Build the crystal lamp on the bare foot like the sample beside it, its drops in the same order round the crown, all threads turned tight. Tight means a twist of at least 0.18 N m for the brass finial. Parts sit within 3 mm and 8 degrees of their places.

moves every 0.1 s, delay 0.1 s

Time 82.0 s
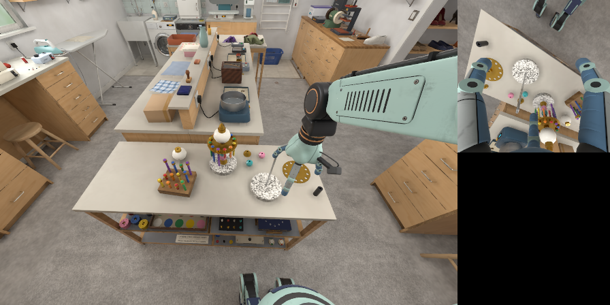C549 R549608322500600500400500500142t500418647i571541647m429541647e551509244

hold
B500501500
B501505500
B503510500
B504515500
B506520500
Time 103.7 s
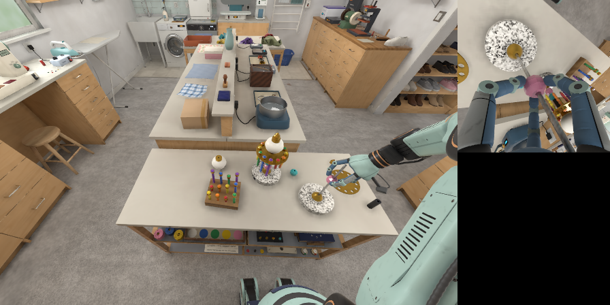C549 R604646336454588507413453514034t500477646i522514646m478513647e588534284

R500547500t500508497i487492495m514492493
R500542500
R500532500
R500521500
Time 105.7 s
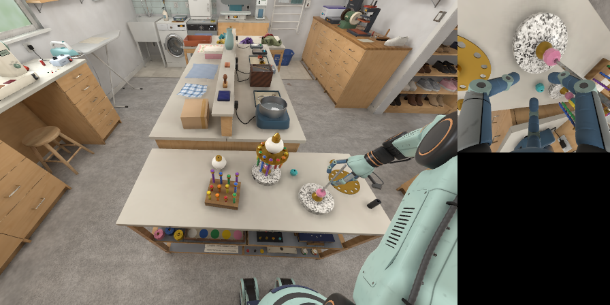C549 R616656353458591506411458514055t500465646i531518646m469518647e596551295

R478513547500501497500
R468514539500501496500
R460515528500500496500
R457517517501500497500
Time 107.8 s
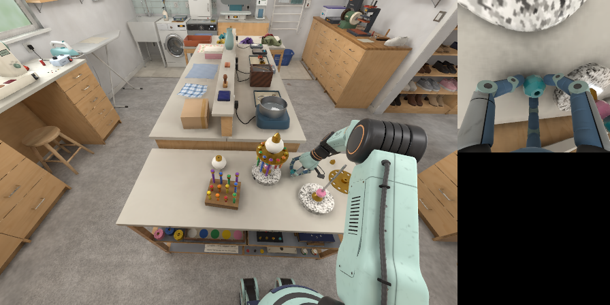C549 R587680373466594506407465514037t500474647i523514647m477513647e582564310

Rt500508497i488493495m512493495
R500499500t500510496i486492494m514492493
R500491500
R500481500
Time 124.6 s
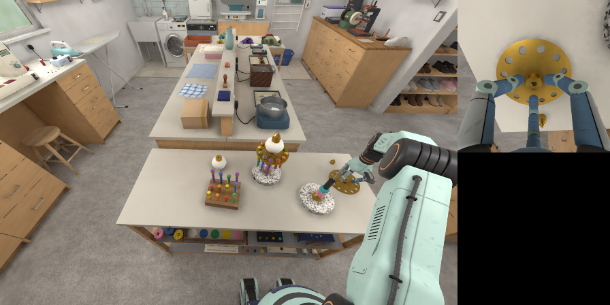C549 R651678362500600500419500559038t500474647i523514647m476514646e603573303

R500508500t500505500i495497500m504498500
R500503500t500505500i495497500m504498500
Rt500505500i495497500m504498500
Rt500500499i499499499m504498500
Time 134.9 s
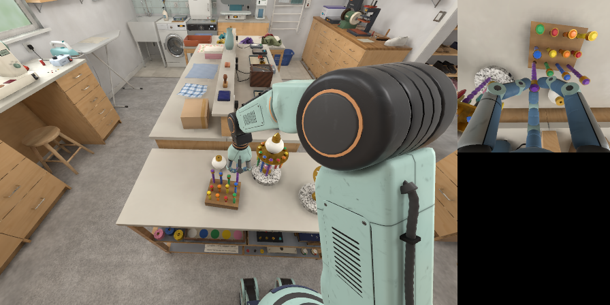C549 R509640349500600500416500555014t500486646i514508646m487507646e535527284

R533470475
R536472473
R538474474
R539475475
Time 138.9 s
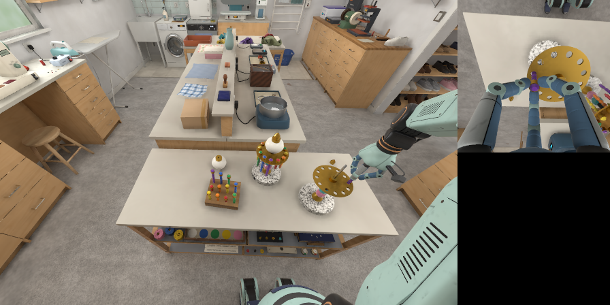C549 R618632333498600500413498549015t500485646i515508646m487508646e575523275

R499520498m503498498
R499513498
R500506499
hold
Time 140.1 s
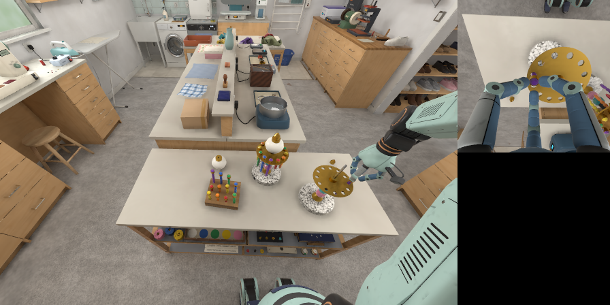C549 R618626332498600500414498551021t500482646i518509646m485509646e574522273

R494456501500504500500
R486466502500504500500
R471479505500504500500
R457490507499504500500
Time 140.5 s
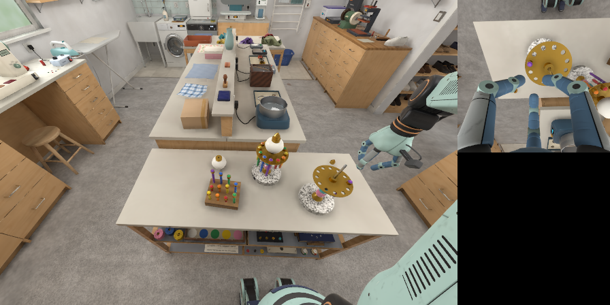C549 R613609333499600501417498556034t500475647i522512646m479513646e568517266

R449499509499505500500
R447504509500505500500
R448508509501505500500
R447511508500505501500
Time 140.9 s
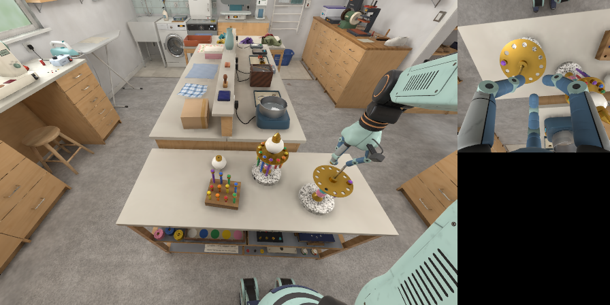C549 R592609336500600500422500562034t500475647i522512646m479513646e560514263

R447512508500504501500
R447513509500504501500
R448514509500505501500
R448515508500505501500
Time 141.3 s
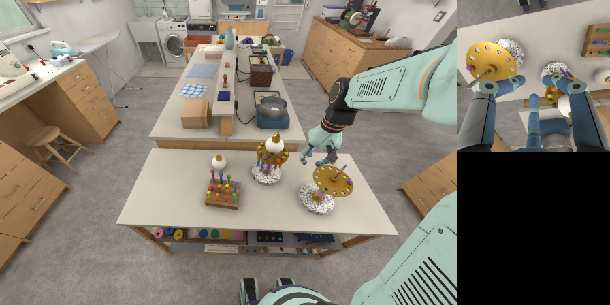C549 R569614340500600500426500567034t500475647i522513646m479513646e555514263

R448515508501505501500
R449516509501505501500
R449517509500505501500
R449517509500504501500
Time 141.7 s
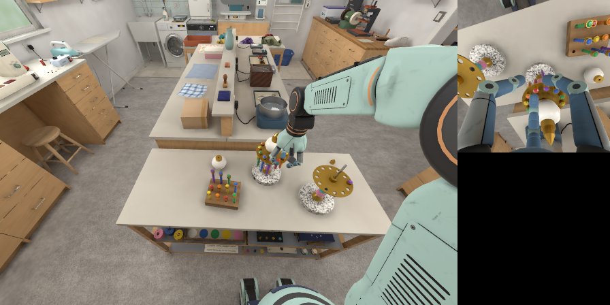C549 R546621343500600501432499573034t500475647i522513646m479513646e551515267

R450516508500504500500
R450516508500505500500
R449517508500505501500
R449518508500505501500
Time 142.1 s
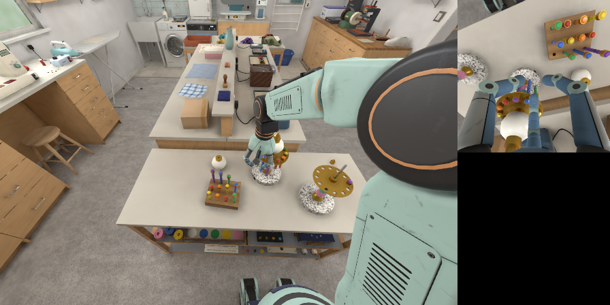C549 R524628347501600500437500578034t500475647i522513646m479513646e544519274

R449518509500505501500
R450518508501504501500
R450519508501504501500
R451519508500505501500
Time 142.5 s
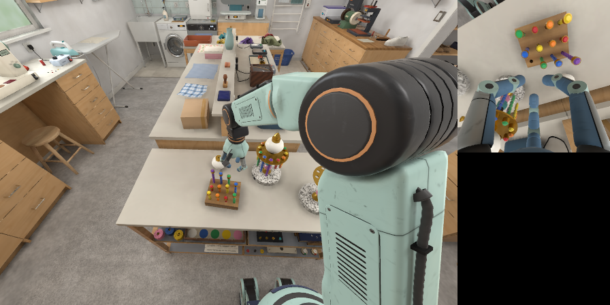C549 R502636350500600500443500582034t500475647i522513646m479513646e534526283

R454520508500505501500
R459519507500504500500
R470517505500503500500
R482513503
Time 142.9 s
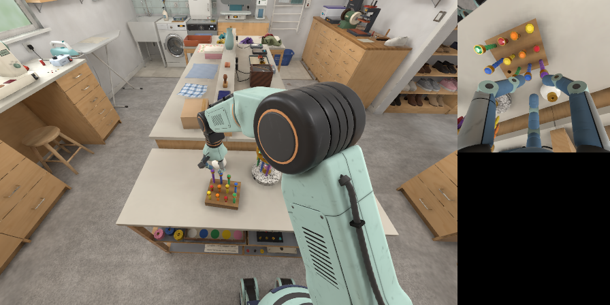C549 R482645353501600499449501586034t500475647i522513646m479513646e521537291

R493507501
R498502500501500501500
hold
hold
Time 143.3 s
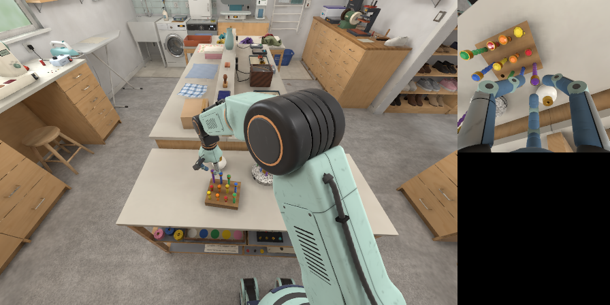C549 R480647354500600500449500586034t500475647i522513646m479513646e520538292

R500505501t500505500i496498500m504498500
R499510501
R499511501t500505500i496498500m504497500
R499509501t500505500i496498500m504497500
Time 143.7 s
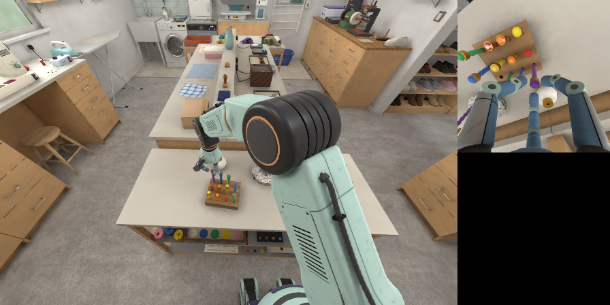C549 R479650354500600500449500586027t500479647i519511646m481511646e519540293

R500506501t500505500i496498500m504497500
R500503500t500505500i496498500m504498500
Rt500505500i496497500m504498500
Rt500505500i496497500m504498500
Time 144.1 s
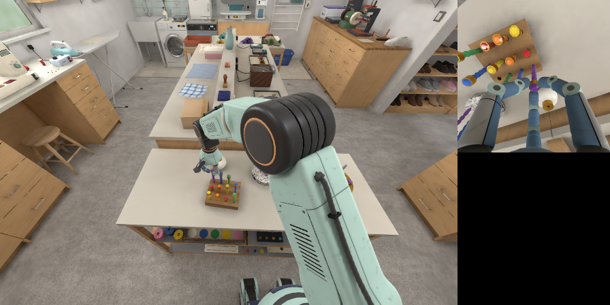C549 R479652354500600500449500586017t500485647i515509647m485509647e519541294

Rt500502499i497498499m503498499
Rt500505497i493496496m507496496
Rt500508495i489493493m511493493
R500499500
R500490500i490494494
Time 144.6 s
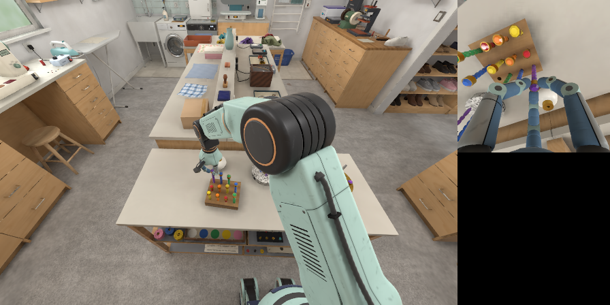C549 R479652354500600500449500586014t500486646i514508646m487508646e519541294

R500479500m510495495
R500466500
R500455500
R500449500
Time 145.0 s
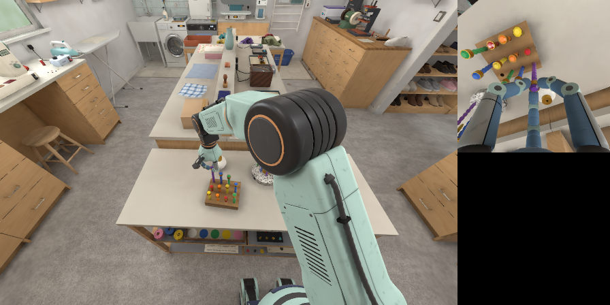C549 R479643354500600500449500586013t500486646i513508646m487507646e520537291

R501448500
R506454500
R514462498
R529471496
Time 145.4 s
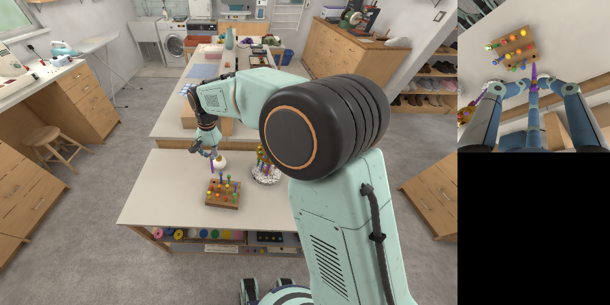C549 R480622354500600501449499586013t500486646i513508646m487507646e525530285

R542477494
R550483494
R553487493
R553490493
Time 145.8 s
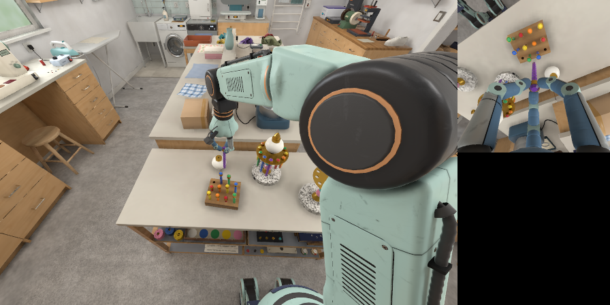C549 R499611352499600501449499586013t500486646i513508646m487507646e536521275

R553491493
R554492493
R554493493
R554494493
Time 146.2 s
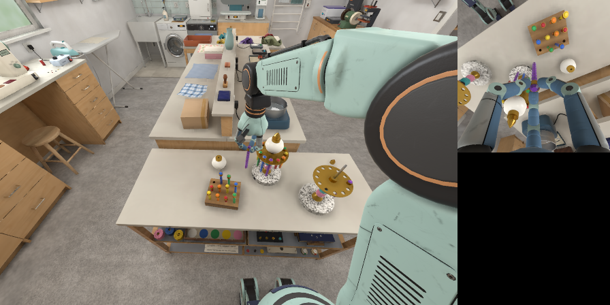C549 R523607349499600501449499586013t500486646i513508646m487507646e545516268

R553495493
R554495492
R554495492
R554496493
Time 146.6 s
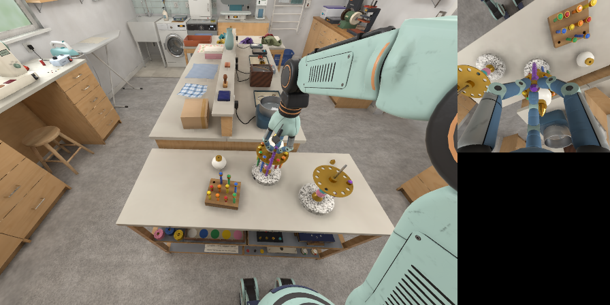C549 R543605346499600501449499586013t500486646i513508646m487507646e550514263

R553497493
R554498493
R553498493
R551497493
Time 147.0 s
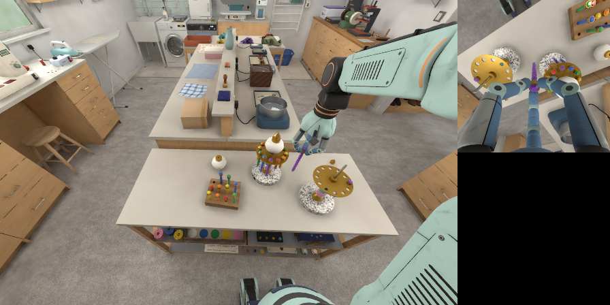C549 R569603342499600501449499586013t500486646i513508646m487507646e555513261

R547498494
R535499496
R523499497
R511499498
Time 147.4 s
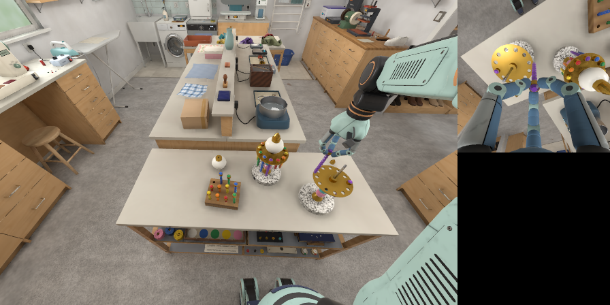C549 R586603340499600501449499586013t500486646i513508646m487507646e558514262

hold
hold
hold
hold
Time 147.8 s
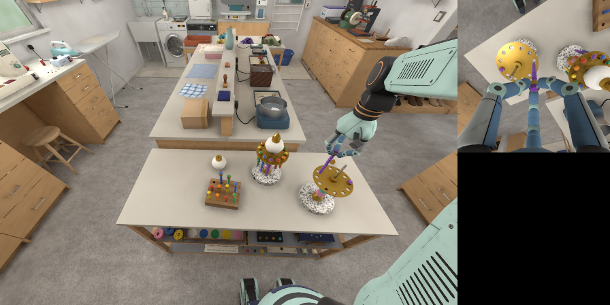C549 R589602340500600501449499586013t500486646i513508646m487507646e559514262

hold
R500508500t500506497i493495496m508496496
R500516500500500499500t500505498i494496497m507497497
R500518500t500504498i495497497m506497497
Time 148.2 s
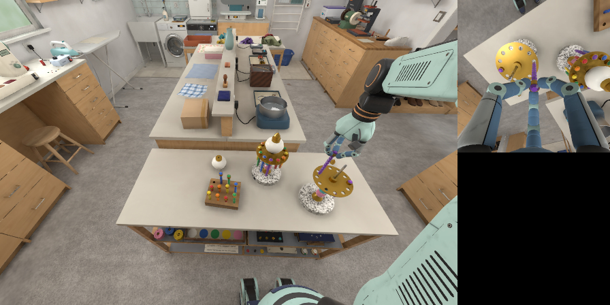C549 R589606340500600501449500586014t500486646i514508646m487508646e559514263

R500517500i495497498m505497498
R500520500t500504498i496497498m504498498
R500526500t500503498i496498498
R500536500t500503499m504498498
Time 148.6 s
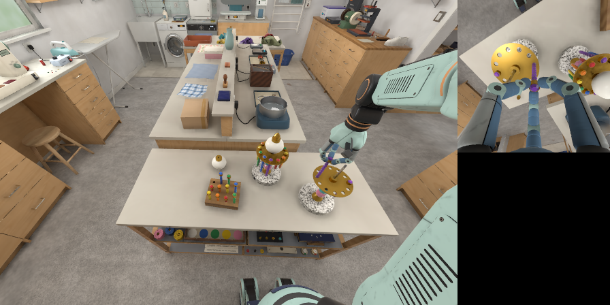C549 R589613340501600500449500586015t500486646i514508646m487508646e560515265

R500544500
R500544500501500500500i497498499
R500539500m503498498
R500527500
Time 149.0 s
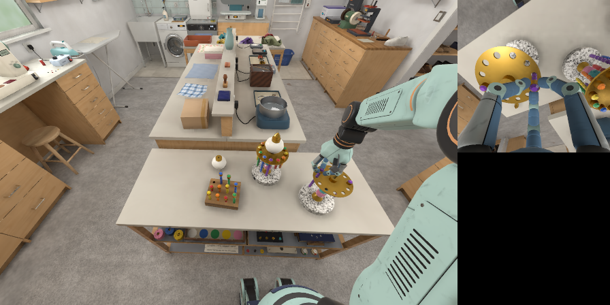C549 R589632340500600501449500586015t500486646i514508646m487508646e562519272

R500517500
R500508500
hold
hold
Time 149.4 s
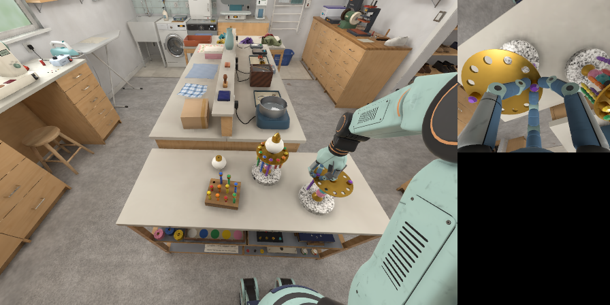C549 R589638340501600501449499586015t500486646i514508647m486508646e564521276

R500495500t500502499i497498499m503498499
R499491500t500501500i499499500m501499500
R494486500500499500500t500499500i501501500m499501500
R487484500500496500500t500497500i503502500m497502500
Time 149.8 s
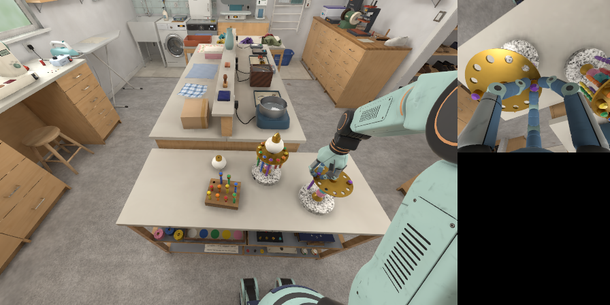C549 R588635340501600501449499586016t500485647i515509647m486508647e563520274

R473489500500493500500t500495500i505503500m496503500
R459497500499490500500t500490500i507504500m493504500
R450503500499488500500i505503500
R447507500500487501500
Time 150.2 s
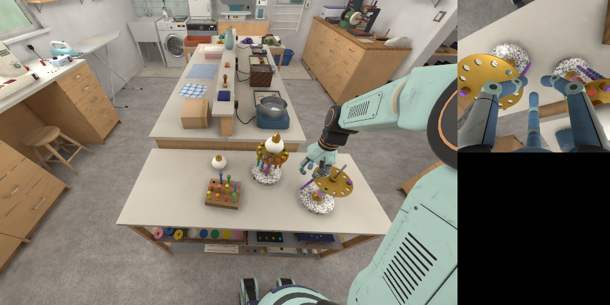C549 R575632340501600501439500579029t500478647i520512647m481511646e559518272

R447509500500487501500
R447509500500487501500
R447510500500487501500
R448511500500487501500
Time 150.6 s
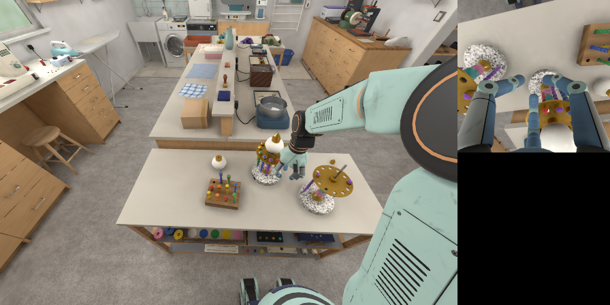C549 R549636339500600501423500564035t500474647i522513647m478513646e550518272

R448512500500487501500
R448512500500487501500
R447512501500487501500
R449514501500487500500
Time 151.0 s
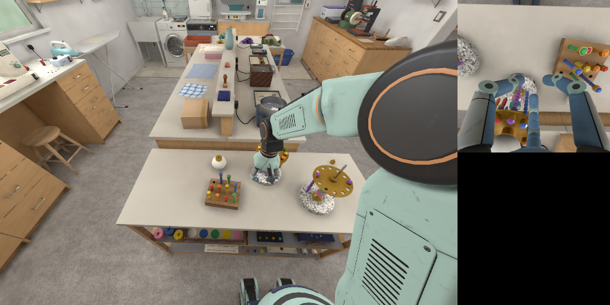C549 R529641339500600501413500550035t500474647i522513647m478513646e545520275

R452516500499487500500
R457516500499489501500
R469515499500492501500
R483512500501494501500
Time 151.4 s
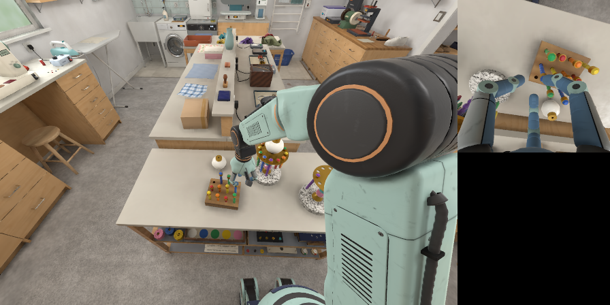C549 R509648339501600500406501533035t500474647i522513647m478513646e535526282

R493507500
hold
hold
hold
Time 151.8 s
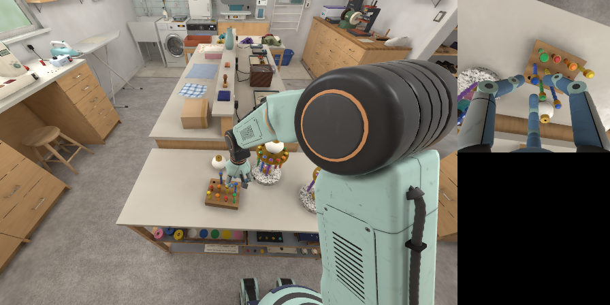C549 R506650339500600500405500530035t500474647i522513647m478513646e533527283

hold
hold
R500505499t500505500i495497500m504498500
R499510498
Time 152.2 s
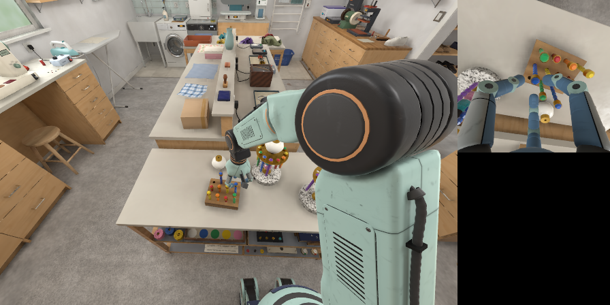C549 R507650339500600500405500530035t500474647i522513647m478513646e533527283

R499512499t500505500i495497500m504498500
R499510500t500505500i495497500m504497500
R500507500t500505500i495497500m504497500
Rt500505500i495497500m504497500
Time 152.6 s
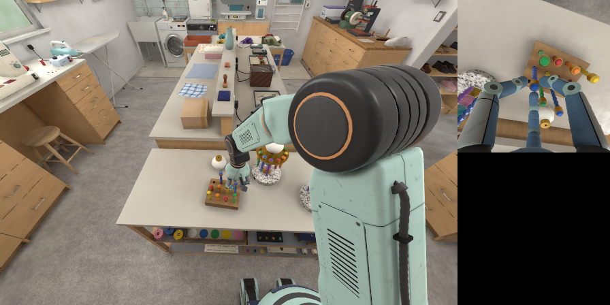C549 R506655339500600500405500530022t500481647i516509647m483510647e532528285

Rt500505500i495497500m504498500
R500500500t500503500i497498500m502499500
Rt500503498i495497497m504498498
R500499500t500506496i491495494m509495495
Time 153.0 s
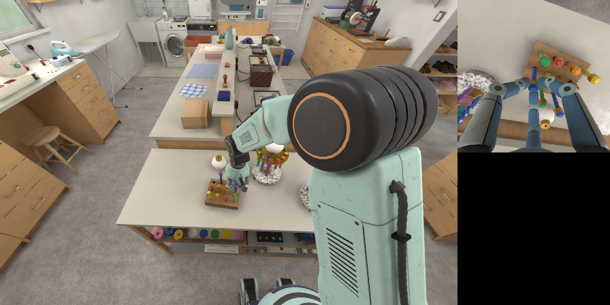C549 R506655339500600500405500530015t500485647i513508648m485509647e532529286

R500491500t500509495i488493492m512493493
R500481500i489494493m511494494
R502472500t500508496i489494494
R507467499499499500500
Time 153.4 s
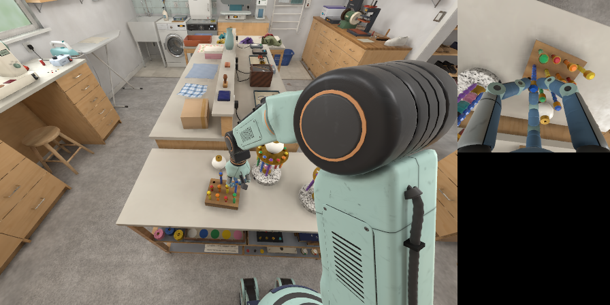C549 R506650339500600500405500530013t500485646i512507646m486508646e533527283

R519466497
R532469496500498500500
R540471495500497500500
R544472494500497499500
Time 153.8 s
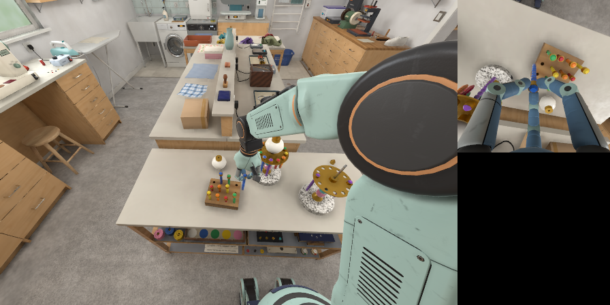C549 R516635338499600500404499528013t500485646i512507646m486508646e539520275

R545473494500497499500
R546474494
R547475494499498499500
R547475494499497499500
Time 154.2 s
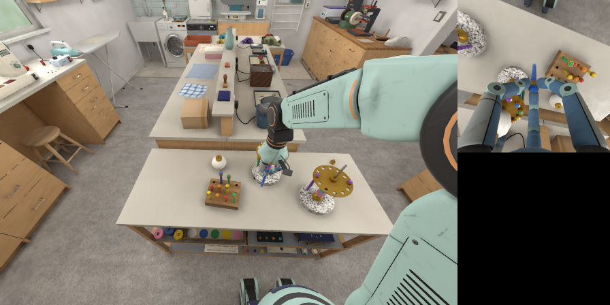C549 R539622335499600500403499524013t500485646i512507646m486508646e549513262

R546476495500497499500
R548477495500497499500
R549479494
R549482493499498499500
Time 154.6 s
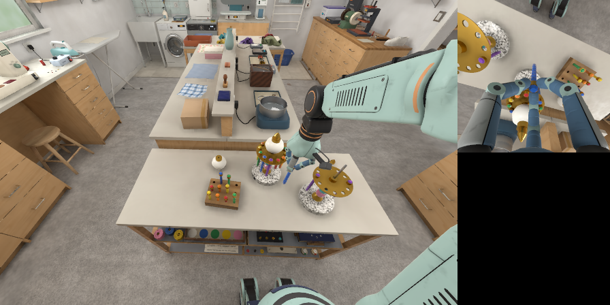C549 R557613333499600500402499520013t500485646i512507646m486508646e552512256

R550483494500497499500
R550486494500497499500
R552489494499497499500
R552491494499497499500
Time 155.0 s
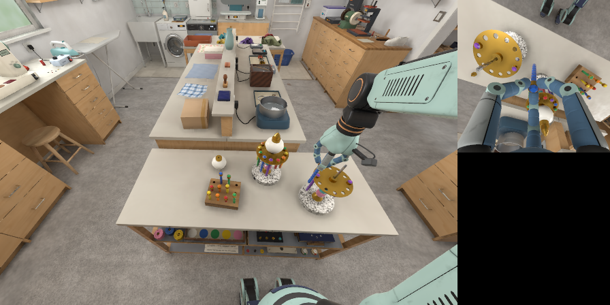C549 R581606329499600500401499515013t500485646i512507646m486508646e555511254

R552494494500498499500m510493494
R552498493500498499500
R549501494500497499500
R545503495
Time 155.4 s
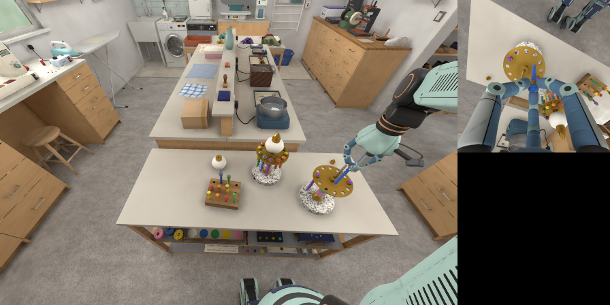C549 R604604327499600500401499511013t500485646i512507646m486508646e560513258

R533504496500499499500
R522503497500499499500
R510501499
hold
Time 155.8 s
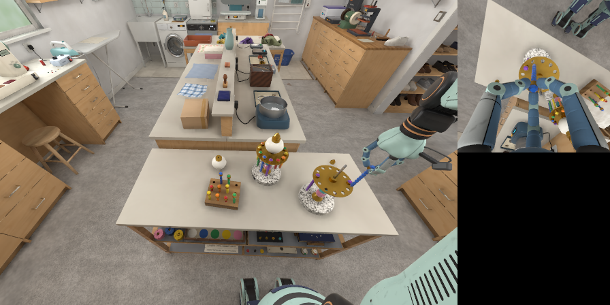C549 R614606325500600500400500510013t500485646i512507646m486508646e564514260

hold
hold
hold
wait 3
R499508500t500506498i491496496m508495496
